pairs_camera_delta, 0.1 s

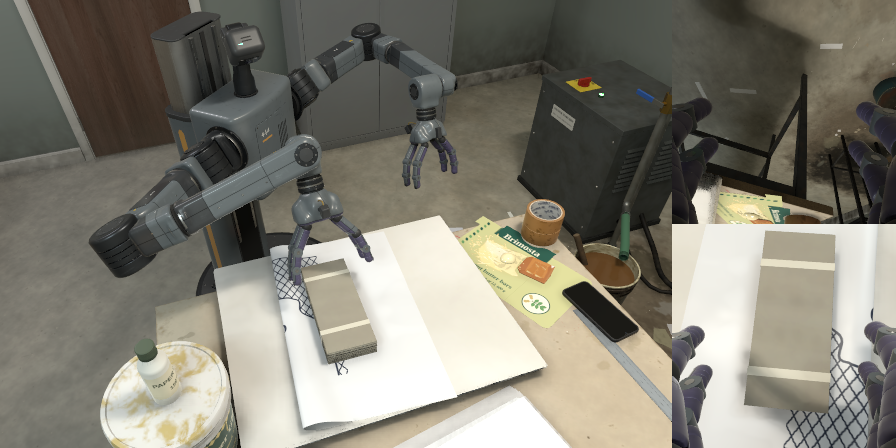R -12 94 1164, 23 95 21, -93 28 -24, 151, tips 22 -87 176, 22 88 176, -22 89 176, -22 -88 176. L 298 -154 1581, 15 92 37, 81 -33 48, 140, tips 22 80 176, 22 -80 176, -22 -80 176, -22 80 176. Camera 967, -5 -75 -66

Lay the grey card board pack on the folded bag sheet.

R: position x=+21 y=-33 z=-27 rotation rx=-1.1 ry=+0.1 rz=+0.0 thumb thumb_x=+0 thumb_y=-1 thumb_z=+0 index index_x=+0 index_y=+0 index_z=+0 middle middle_x=+0 middle_y=-1 middle_z=+0 ring ring_x=+0 ring_y=+0 ring_z=+0 | L: position x=+0 y=+0 z=+0 rotation rx=+0.0 ry=+0.0 rz=+0.1 grip=+1 index index_x=+0 index_y=+0 index_z=+0 middle middle_x=+0 middle_y=+0 middle_z=+0 ring ring_x=+0 ring_y=+0 ring_z=+0
